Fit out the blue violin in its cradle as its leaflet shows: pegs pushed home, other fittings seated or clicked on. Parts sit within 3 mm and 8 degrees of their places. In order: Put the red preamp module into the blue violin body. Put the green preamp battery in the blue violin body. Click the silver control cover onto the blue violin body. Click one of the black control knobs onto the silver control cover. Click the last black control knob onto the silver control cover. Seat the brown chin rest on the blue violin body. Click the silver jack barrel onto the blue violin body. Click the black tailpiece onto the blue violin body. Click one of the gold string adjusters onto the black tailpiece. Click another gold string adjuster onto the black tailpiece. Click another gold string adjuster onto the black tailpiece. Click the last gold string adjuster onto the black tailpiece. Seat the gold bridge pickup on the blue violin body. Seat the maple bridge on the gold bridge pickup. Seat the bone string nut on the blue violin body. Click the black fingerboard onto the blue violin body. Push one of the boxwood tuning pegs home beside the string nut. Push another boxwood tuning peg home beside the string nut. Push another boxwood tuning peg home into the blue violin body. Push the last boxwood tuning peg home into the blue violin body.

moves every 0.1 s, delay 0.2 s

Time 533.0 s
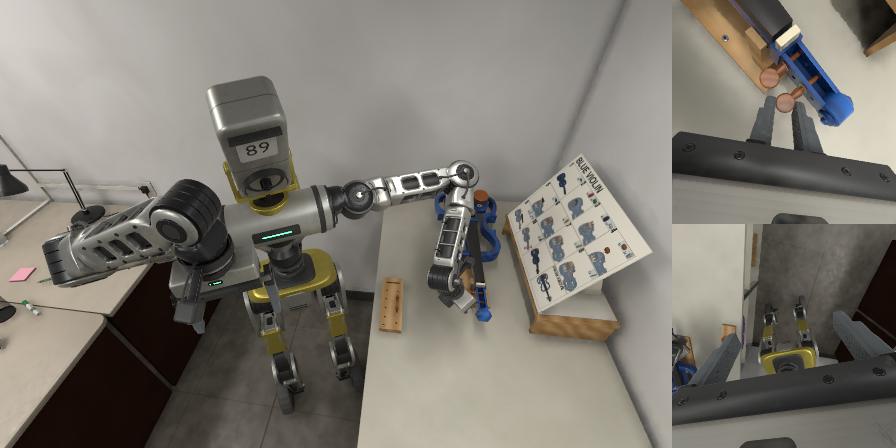C541 R452613325500600500403500475110e389590342 L579715397548584525546500411021e574637445

hold
L500500500500500500500
hold
hold
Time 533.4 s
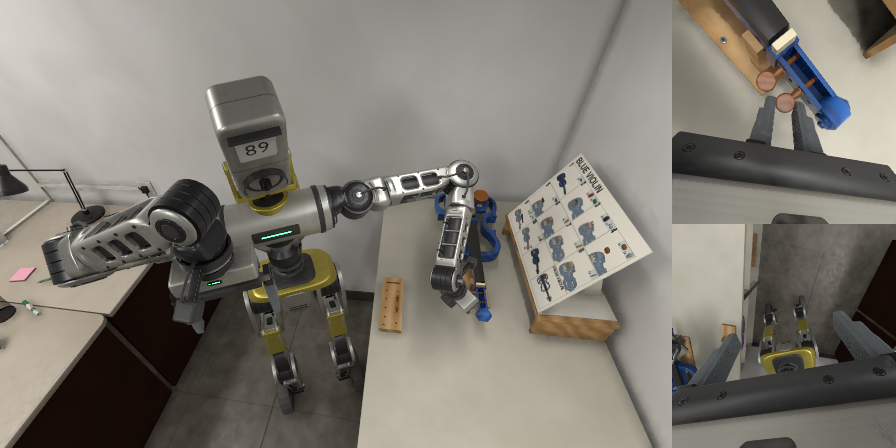C541 R451613325500600500403500475110e389590342 L580715397547584526547501412021e574637445

hold
hold
hold
L500500500500500500514
L500500500500500500507
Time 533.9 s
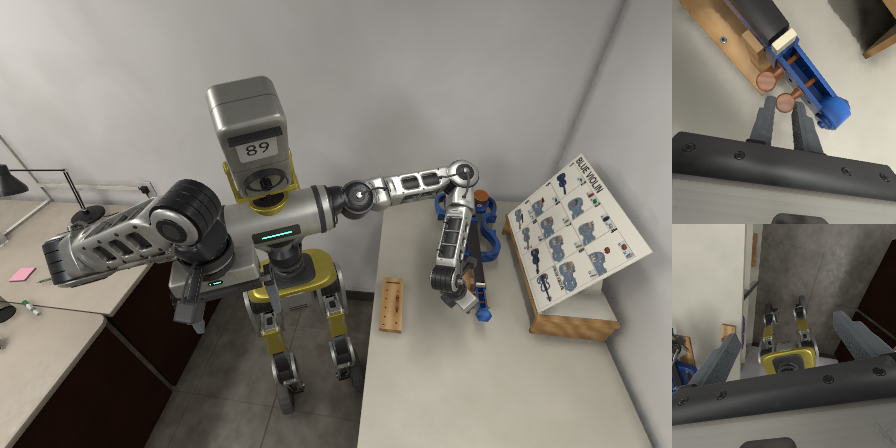C541 R452613325500600500403500475110e389590342 L580715397547584525547501411021e574637445

L500499500
L500491500
L500481500500501500500
L496481501503507505500
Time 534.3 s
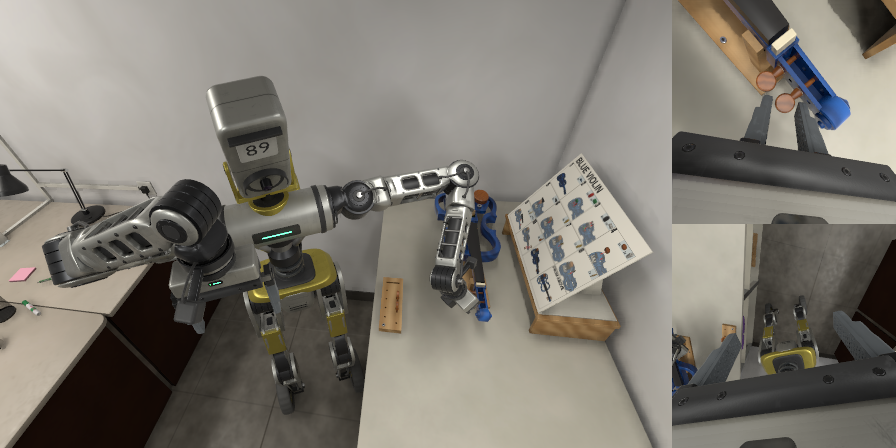C541 R452613325500600500403500475110e389590342 L580715397547584525547501412028e574636445

L492488502507514511500
L489494503510521516500
L485499505512526520503
L483501505511529522500
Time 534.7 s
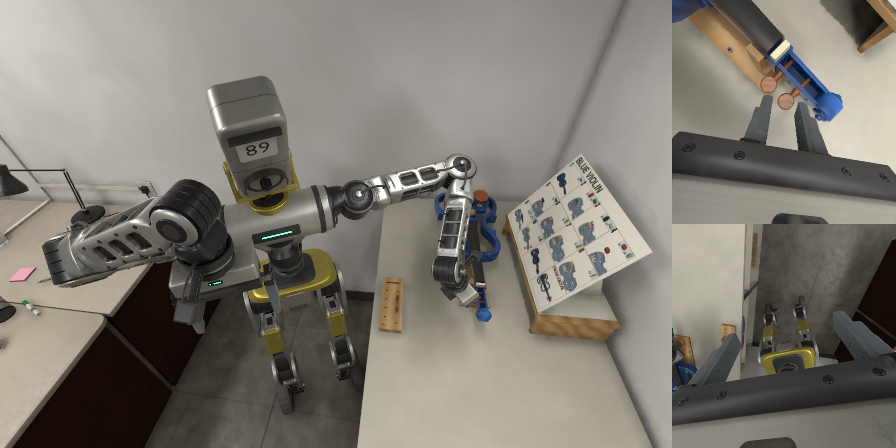C541 R452613325500600500403500475110e389590342 L577708398541588525532511406028e573632449

L484502505510531522500
L484501505508532522500
L484500505506531523500
L483500505504532523500
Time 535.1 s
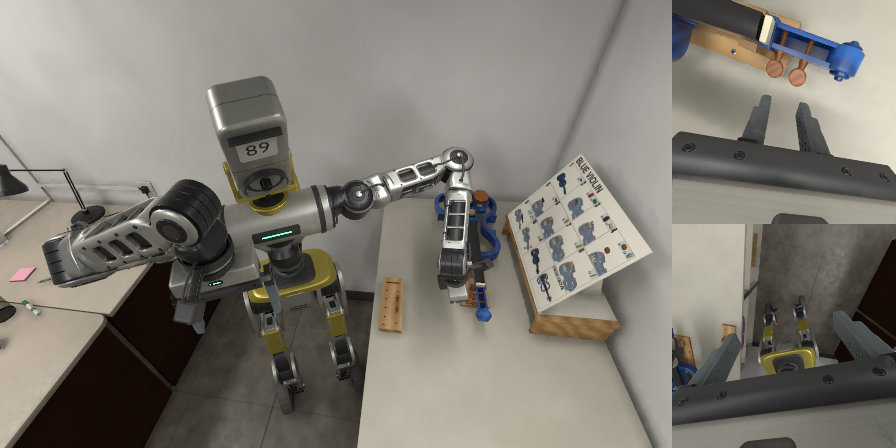C541 R452613325500600500403500475110e389590342 L570708400521595524481529406031e571629453

L483501505502532522500
L484501505500532522500
L484500505499532522500e498500505
L483499505497532522500e498501505
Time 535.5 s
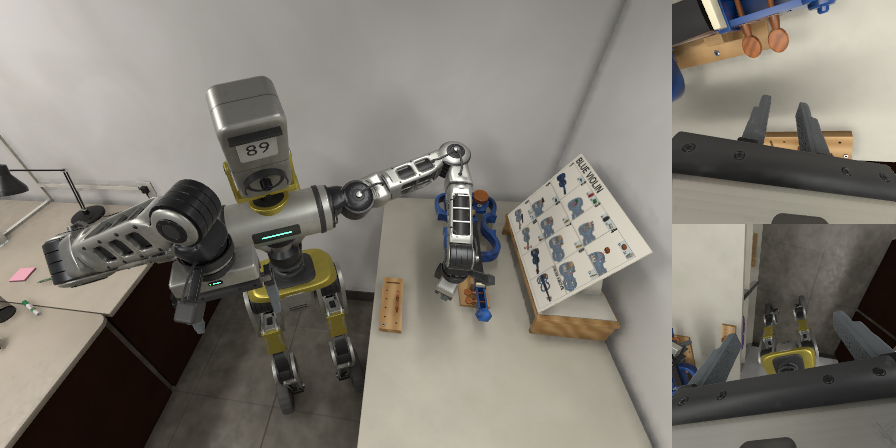C541 R452613325500600500403500475110e389590342 L563708402499597523431516429031e570627456

L483499505495532522500e498499505
L484499505493532522500e498499505
L484499504491532522500
L484499505489531522500
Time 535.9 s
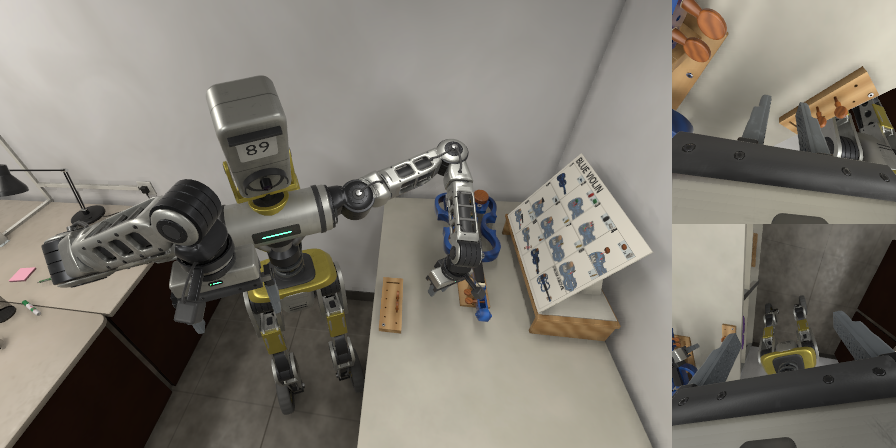C541 R452613325500600500403500475110e389589342 L556708404480595523407489464031e569627457

L484499505487530522500
L484499505485529521500
L484498505484529521500
L484498505483528521500
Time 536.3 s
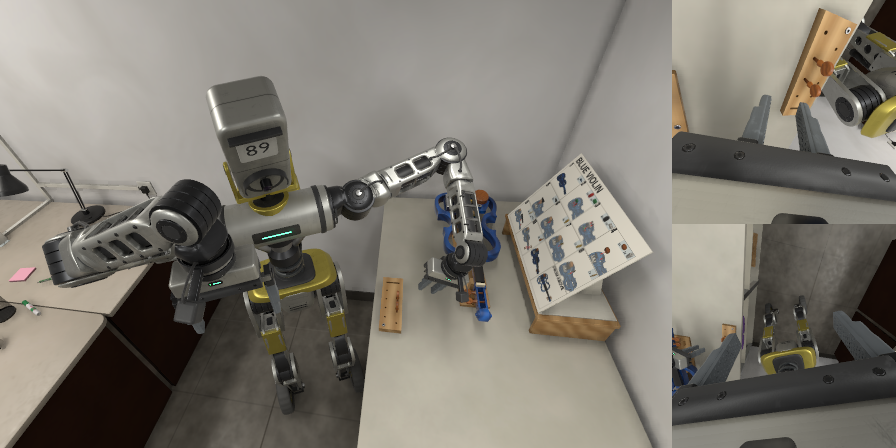C541 R452613325500600500403500475110e389590342 L548707406456588521414453520031e568627459

L484498504481527521500
L484498504479526521500
L484497505478524521500
L484497505476523521500
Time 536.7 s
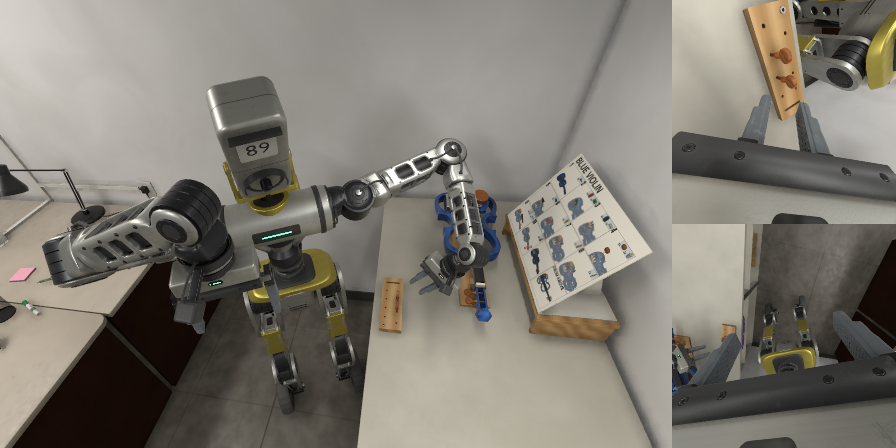C541 R452613325500600500403500475110e389590342 L542706407441578519444443560031e569627459

L485497505475522521500
L485497505474520520500
L485498505474518520500
L488500504477515517500
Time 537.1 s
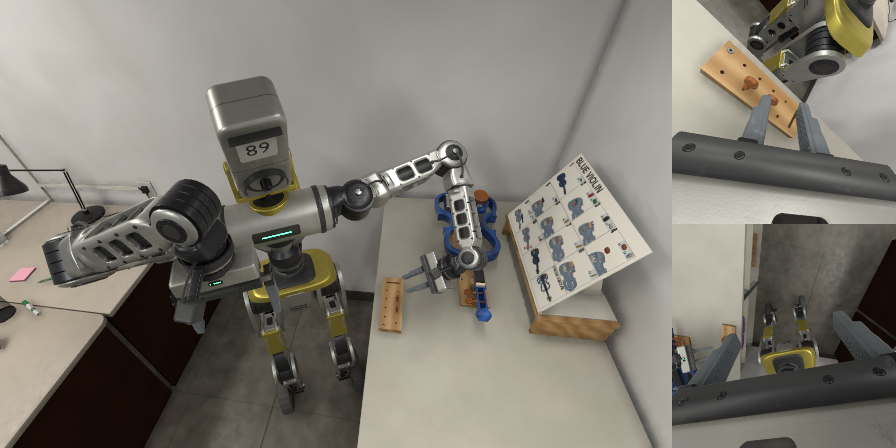C541 R452613325500600500403500475110e389590342 L534705410423561517493465593031e569629458

L491504503481511513500
L495509502488506508500
L498513501
L499509500
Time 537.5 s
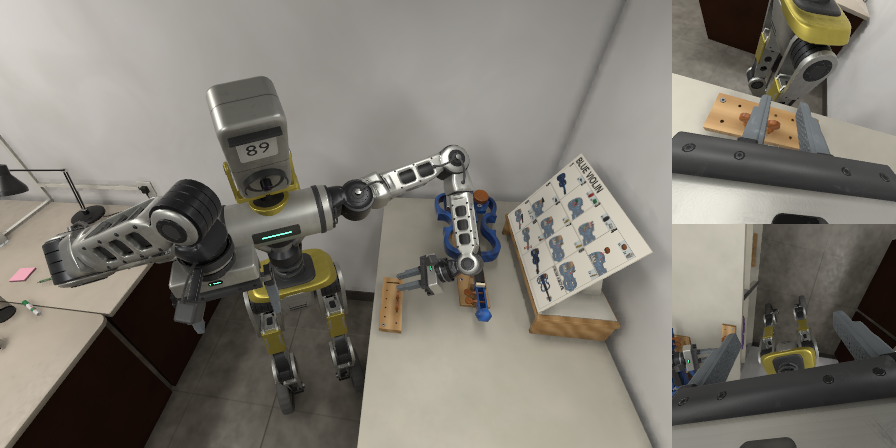C541 R452613325500600500403500475110e389590342 L529705411414548516515496599031e570631456

L500503500
hold
hold
L500506499
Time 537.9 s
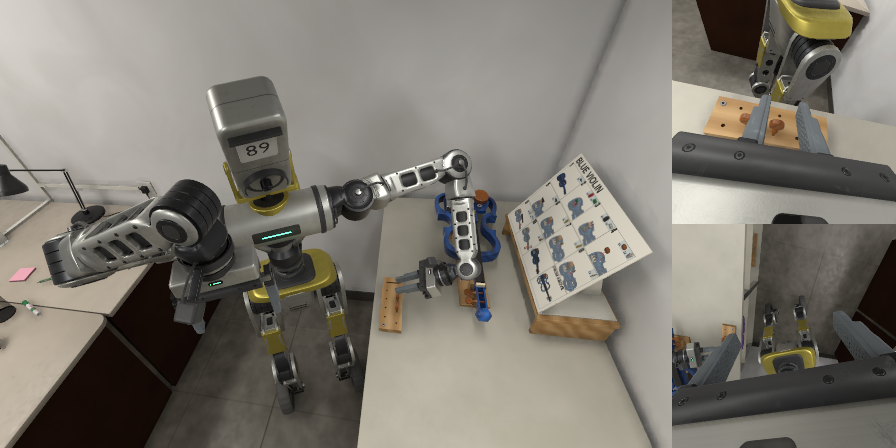C541 R452613325500600500403500475110e389590342 L528709411413547515517500599031e571633454

L500513498
L500516499
L500517500
L500515500
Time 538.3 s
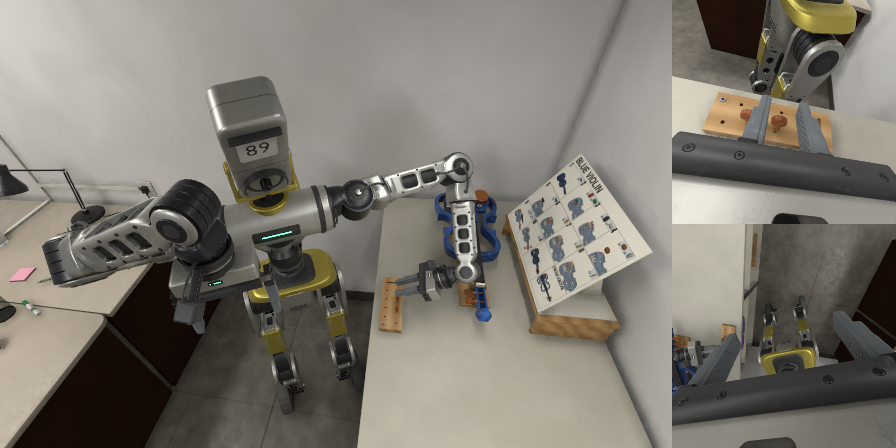C541 R452613325500600500403500475110e389590342 L528714411413547515517500599031e572635451

L500511500
L500506500
L500503500500501500469
hold
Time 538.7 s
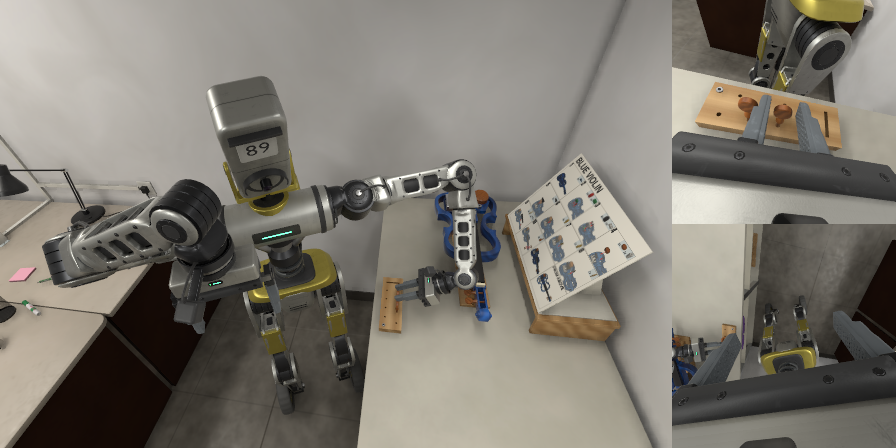C541 R452613325500600500403500475110e389590342 L528719411413547515517500599031e573637448

hold
hold
L500498500
L500489500
L501477500501499499500
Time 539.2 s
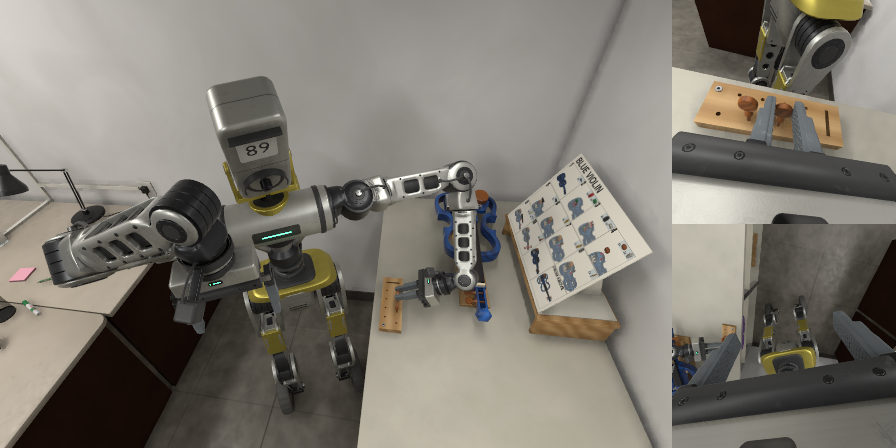C541 R452613325500600500403500475110e389590342 L528719411413547516518500598020e573637448

L506464498506496497500e492486526
L513458495513492495500
L521468493521487492500
L528481492527483489500
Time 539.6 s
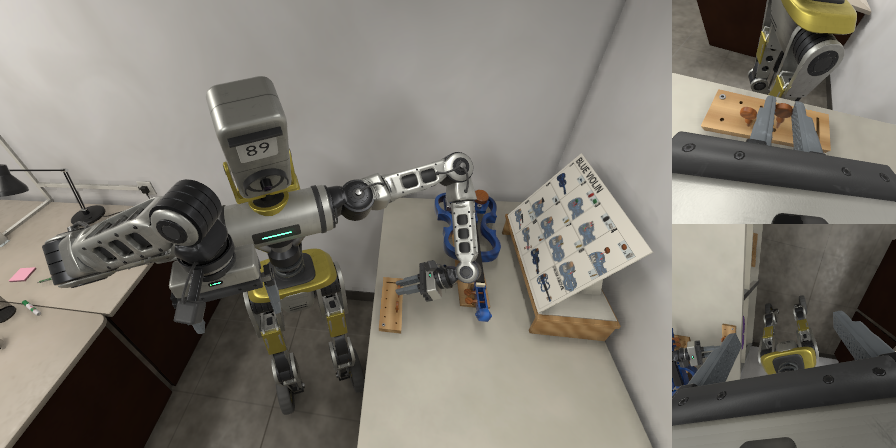C541 R452613325500600500403500475110e389590342 L530707410414549515513493599020e570632457

L531488491529480488500
L531491490529479487500
L531492490529478487500
L530492490528478488500
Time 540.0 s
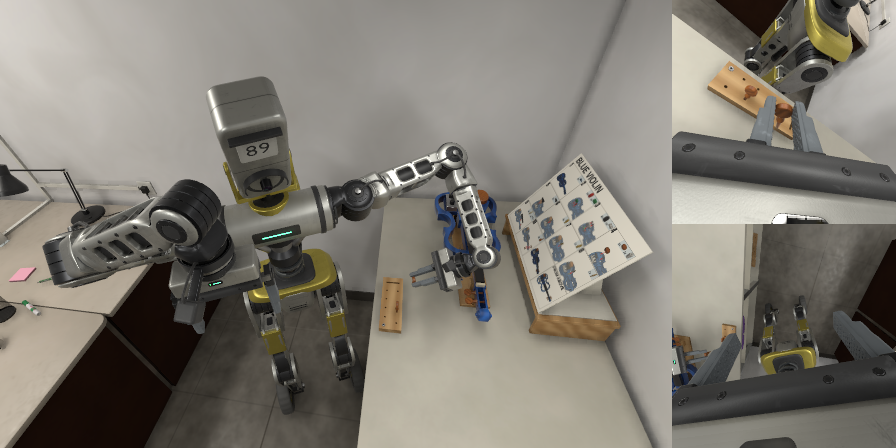C541 R452613325500600500403500475110e389590342 L543698407419557514483454587020e569630458

L530494491527477488500
L531496491526476488500
L531498490526475488500
L530500490525475488500
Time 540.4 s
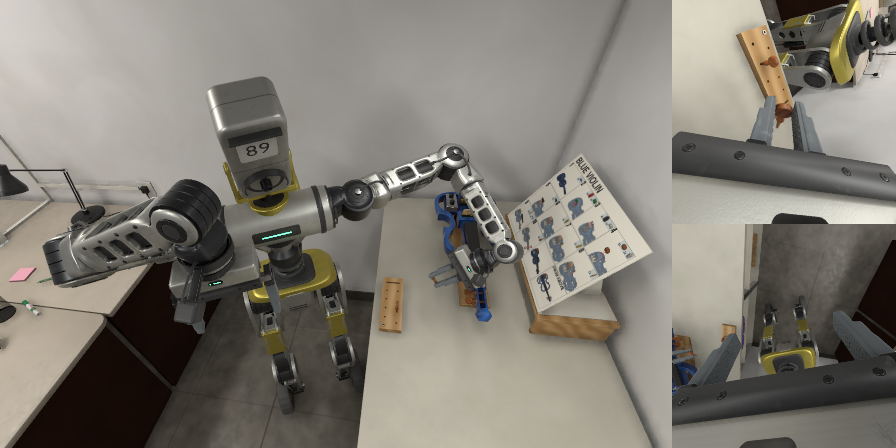C541 R452613325500600500403500475110e389590342 L557695403425565513448430549020e571630455

L530502490524474488500
L531505491524473488500
L531507491523473488500
L531509490522472488500
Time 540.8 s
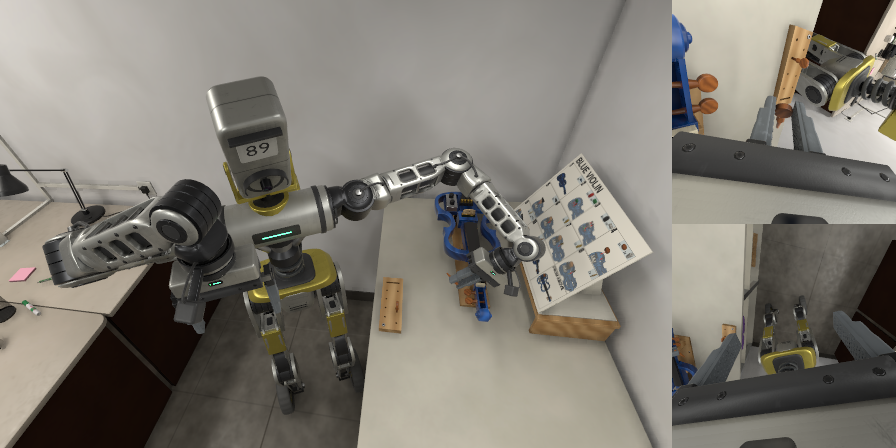C541 R452613325500600500403500475110e389590342 L570695399432573512427432496020e573633450

L531511490522471488500
L531513491521471488500
L531514491520470489500
L531514490519469489500
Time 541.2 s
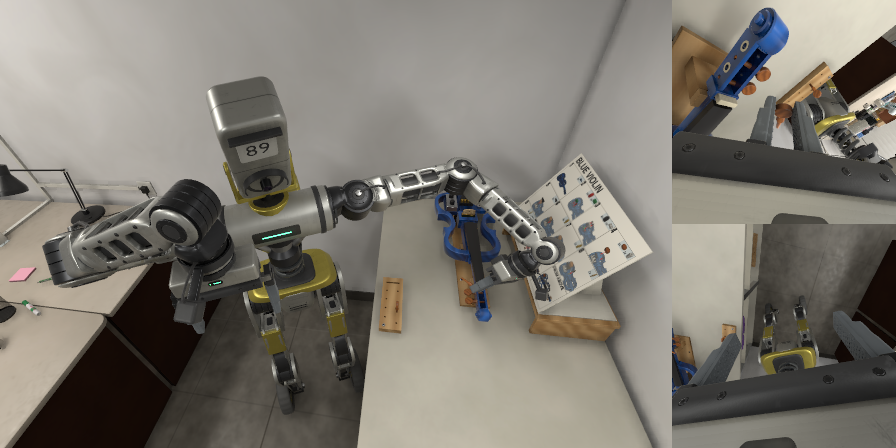C541 R452613325500600500403500475110e389590342 L584699395441580511430456444020e574637443

L530515490517470489500
L529515491516471489500
L525517492513475491500e500508479
L518519494509481493500
